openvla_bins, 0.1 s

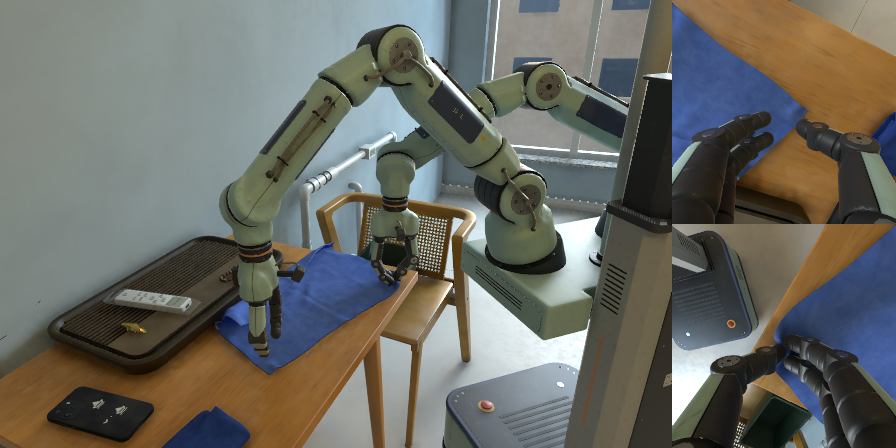R 141 124 1208, 3 92 40, -100 3 0, 0, tips 0 -8 177, 15 10 179, -15 11 179. L -135 217 941, 4 91 41, -2 41 -91, 30, tips 0 27 177, 15 -26 178, -15 -25 178. Camera 1384, -4 -91 -41

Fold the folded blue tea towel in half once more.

128 128 128 128 128 128 0 128 128 128 128 128 128 128 128 128 130 135 131 128 128 128 50 128 128 128 128 128 128 128 128 128
